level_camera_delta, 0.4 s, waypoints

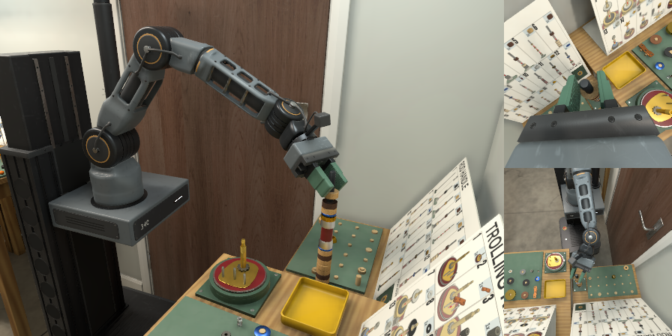R 164 294 656, 48 56 -68, -81 0 -58, 30. Base. Camera 567, 0 37 93, 100 -1 0

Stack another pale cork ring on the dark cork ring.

R500510500500500500510 B500500500
